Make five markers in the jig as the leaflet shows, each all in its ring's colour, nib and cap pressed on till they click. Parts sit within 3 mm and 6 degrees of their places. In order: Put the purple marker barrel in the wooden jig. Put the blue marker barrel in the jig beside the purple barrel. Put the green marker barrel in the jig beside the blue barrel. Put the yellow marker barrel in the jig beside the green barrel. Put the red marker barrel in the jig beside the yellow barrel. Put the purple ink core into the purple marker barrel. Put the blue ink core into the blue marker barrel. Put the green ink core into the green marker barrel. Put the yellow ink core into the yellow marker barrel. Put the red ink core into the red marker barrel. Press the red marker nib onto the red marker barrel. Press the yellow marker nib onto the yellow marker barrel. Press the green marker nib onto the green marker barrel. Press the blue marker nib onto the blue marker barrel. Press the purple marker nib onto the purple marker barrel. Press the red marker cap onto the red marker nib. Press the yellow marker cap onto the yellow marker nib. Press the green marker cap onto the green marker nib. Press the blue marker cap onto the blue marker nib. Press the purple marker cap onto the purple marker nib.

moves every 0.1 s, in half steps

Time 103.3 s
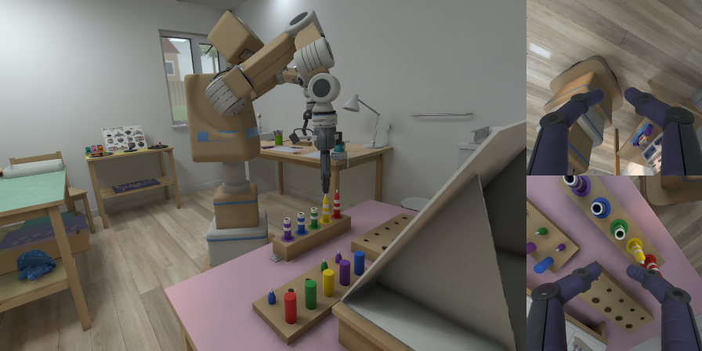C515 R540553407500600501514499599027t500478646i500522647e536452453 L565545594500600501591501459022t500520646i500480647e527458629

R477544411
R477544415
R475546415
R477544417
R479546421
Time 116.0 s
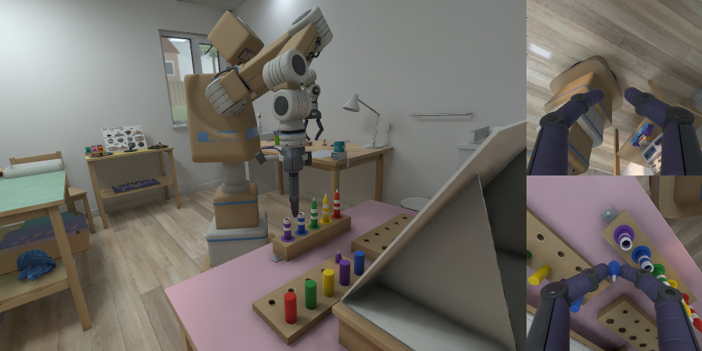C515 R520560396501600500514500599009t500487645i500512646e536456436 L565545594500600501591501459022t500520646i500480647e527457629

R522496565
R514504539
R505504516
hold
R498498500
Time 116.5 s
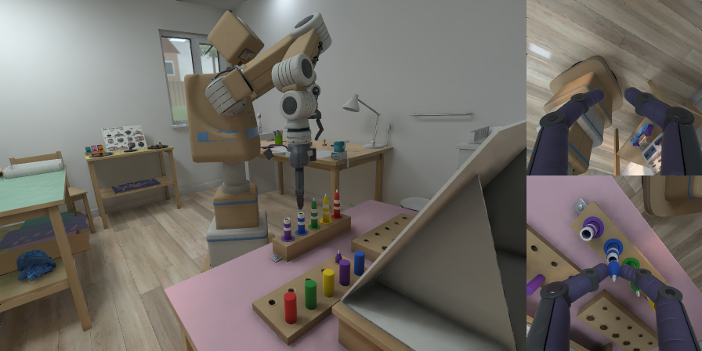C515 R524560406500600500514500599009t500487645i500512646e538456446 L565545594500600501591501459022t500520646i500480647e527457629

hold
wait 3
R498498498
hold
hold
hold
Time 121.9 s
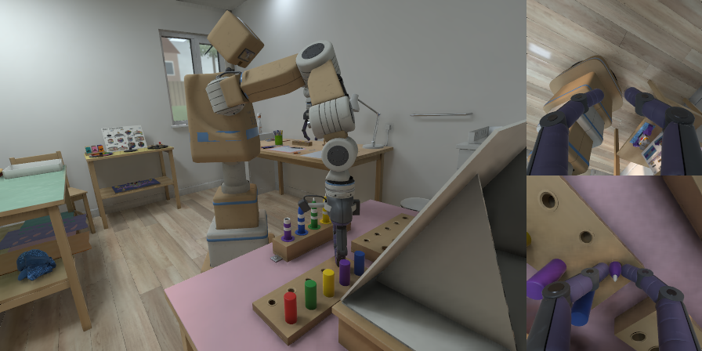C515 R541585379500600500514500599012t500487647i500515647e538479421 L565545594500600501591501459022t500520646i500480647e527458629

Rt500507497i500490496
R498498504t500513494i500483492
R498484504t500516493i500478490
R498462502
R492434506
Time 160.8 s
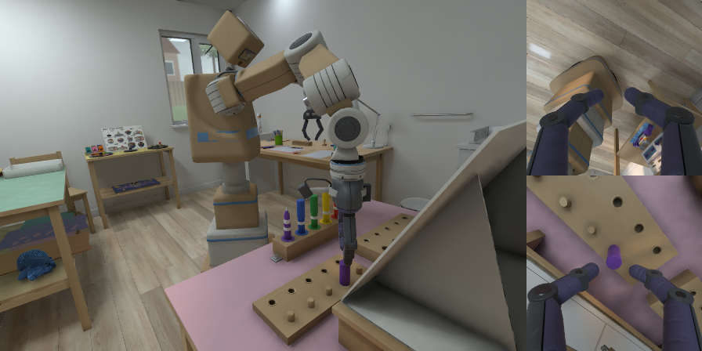C515 R539571362500600501514499599033t500475646i500525647e530476410 L565545594500600501591501459022t500520646i500480647e527458629

hold
R498496504
hold
hold
hold
R498508500
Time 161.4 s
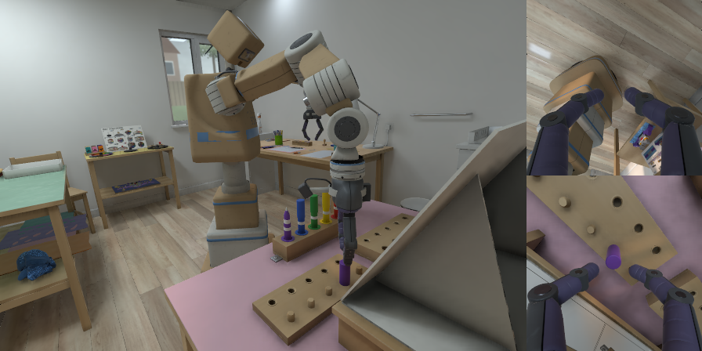C515 R539571362500600501514499599033t500475646i500525647e530476411 L565545594500600501591501459022t500520646i500480647e527458629

R498522500
R496530500
R496530502t500504500i500495500
R498522502
R498510502t500504500i500495500
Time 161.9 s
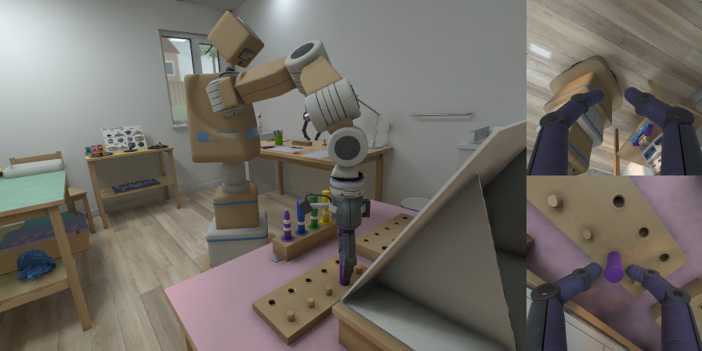C515 R539579362500600501514499599026t500478646i500521647e530481409 L565545594500600501591501459022t500520646i500480647e527458629

R498502502t500504500i500495500
Rt500504500i500495500
Rt500504500i500495500
Rt500504500i500494500
Rt500503499i500494498
R498494502t500508497i500486494
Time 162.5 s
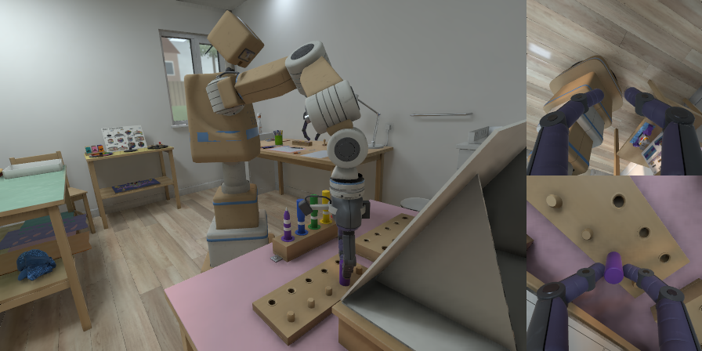C515 R539579362500600501514499599017t500482646i500516647e530481409 L565545594500600501591501459022t500520646i500480647e527458629

R498478502t500514494i500478489
R496458504t500515494
R494432508t500516493i500478490
R489414517t500511496i500485495
R478408533t500509497i500488496
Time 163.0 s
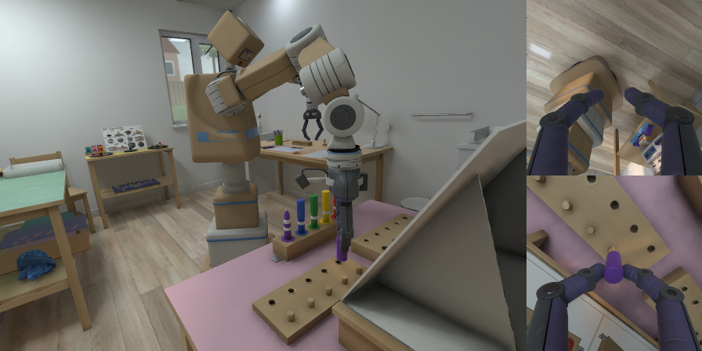C515 R538566364501600500514500599014t500483646i500514646e531472413 L565545594500600501591501459022t500520646i500480647e527458629

R467418550t500511496i500485494
R454434569t500512495i500482492e516446565
R443452581t500513495i500480491e516456571
R439466586t500515494i500478490
R439472586
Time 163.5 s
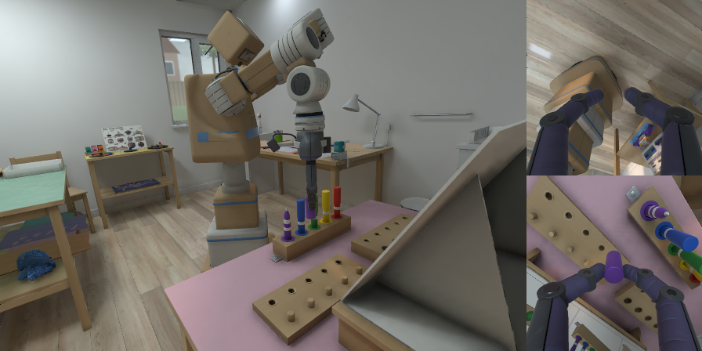C515 R525550383501600500514500599014t500484645i500514646e535459430 L565545594499600501591501459022t500520646i500480647e527458629

R439478586
R443484581
R457494561
R472502538
R485504517
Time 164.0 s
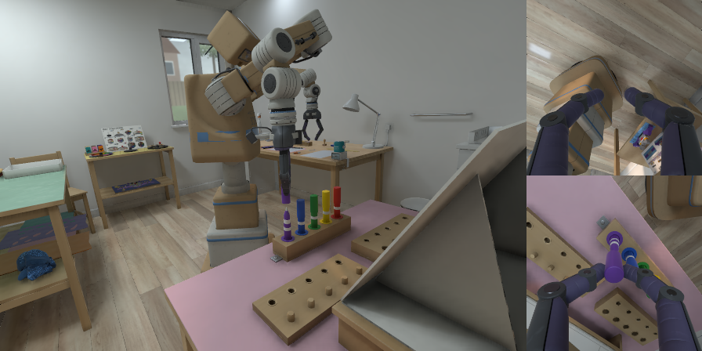C515 R514548399501600500514500599013t500484645i500514646e537456441 L565545594500600501591501459022t500520646i500480647e527458629

Rt500509497i500484494
R496500502t500505498i500490496
Rt500506498
hold
R500506500
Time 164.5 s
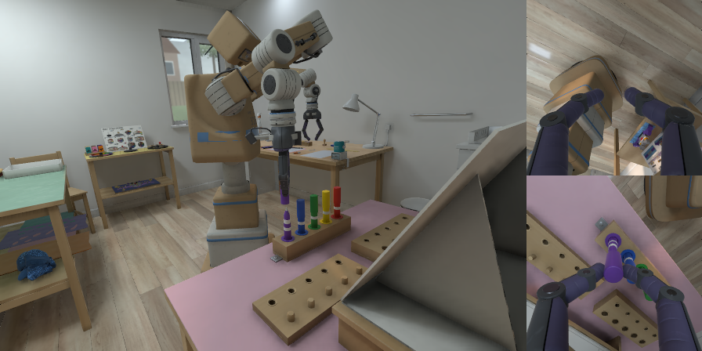C515 R514549399500600500514500599015t500483646i500514646e537456441 L565545594500600501591501459022t500520646i500480647e527458629

R502518498
R500530498
R498536500
R496534500
R498530500
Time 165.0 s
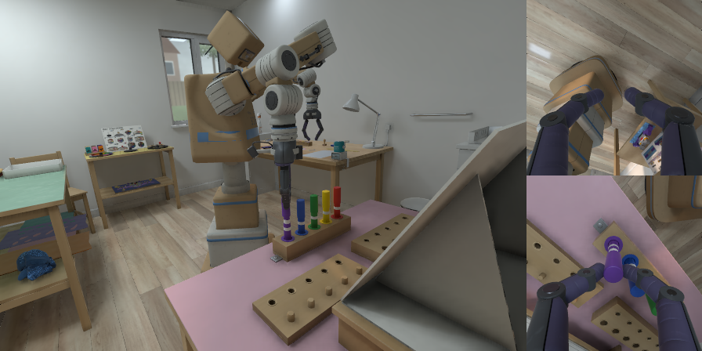C515 R514558399500600501514499599015t500483646i500514646e539462438 L565545594500600501591501459022t500520646i500480647e527458629

R498524502
R496520502
R496516500
R498514500
Rt500508497
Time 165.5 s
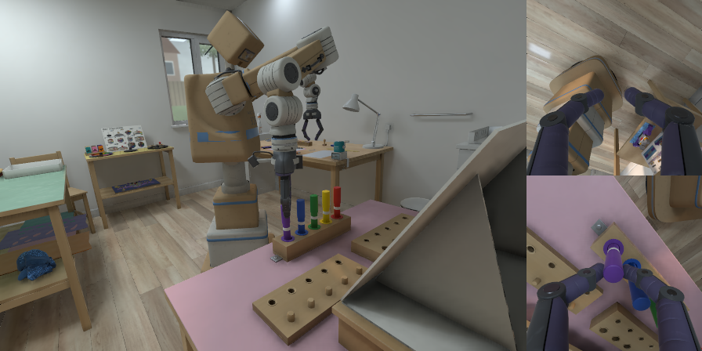C515 R514563399500600501514499599013t500484645i500513646e540467436 L565545594500600501591501459022t500520646i500480647e527458629

Rt500506498i500492498
R498496500t500501500i500498500
R498490498t500498500i500501500
Rt500496500i500503500
Rt500495500i500505500
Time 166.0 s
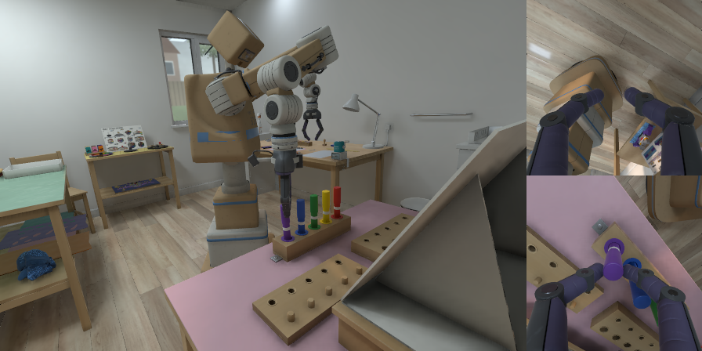C515 R515562398500600501514499599018t500481646i500516646e540466436 L565545594500600501591501459022t500520646i500480647e527458629

Rt500492500i500510500
Rt500494500
Rt500497500
hold
hold
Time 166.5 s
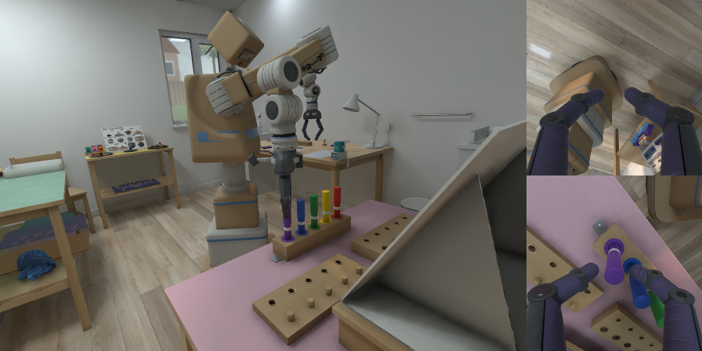C515 R515562398500600501514499599034t500474646i500525646e540466436 L565545594500600501591501459022t500520646i500480647e527458629

R498482502
R498464500
R496442494
R487430485e478446507
R472432466
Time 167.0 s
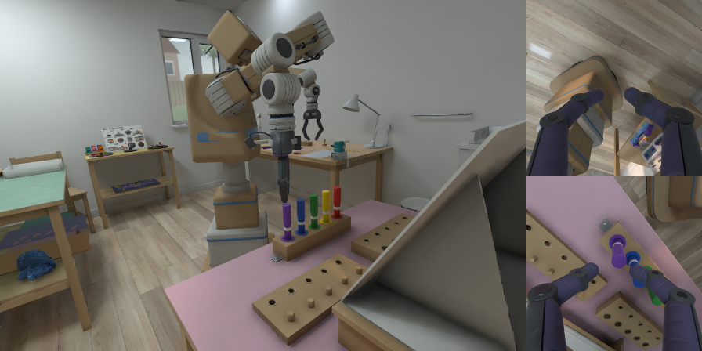C515 R513549396501600500514500599034t500474646i500525646e537458438 L565545594500600501591501459022t500520646i500480647e527457629

R457444448
R449452441
R451460443
R461470454
R474480471
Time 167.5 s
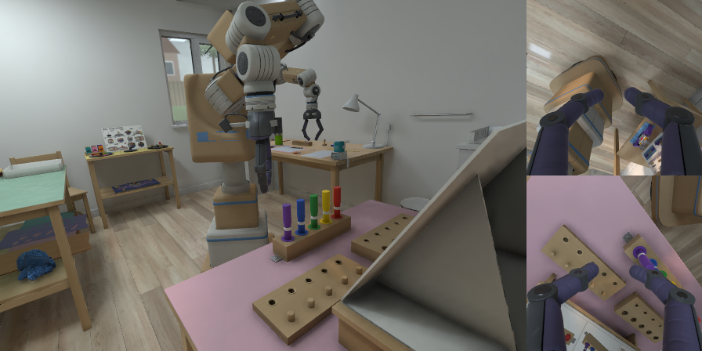C515 R503540383501600501514499599034t500474646i500525646e528450426 L565545594500600501591501459022t500520646i500480647e527457629

R487488485
hold
hold
hold
hold
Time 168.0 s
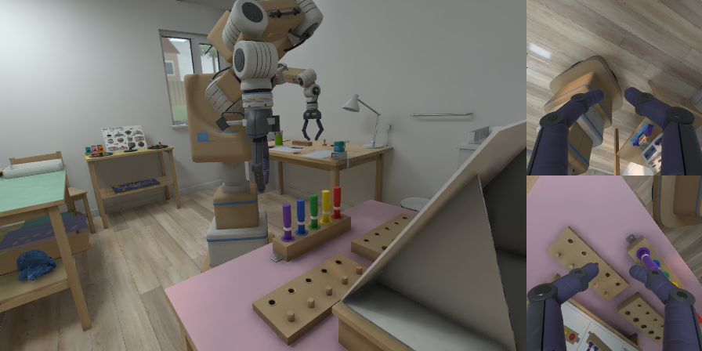C515 R501539381500600501514499599034t500474646i500525646e526450424 L565545594500600501591501459022t500520646i500480647e527457629

hold
hold
hold
hold
hold
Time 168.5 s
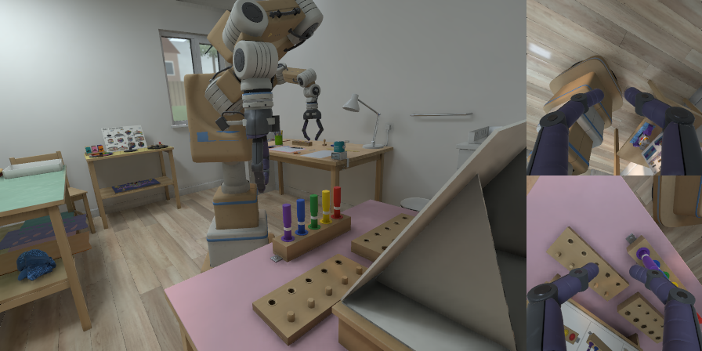C515 R501539381500600501514499599034t500474646i500525646e527450424 L565545594500600501591501459022t500520646i500480647e527457629

done
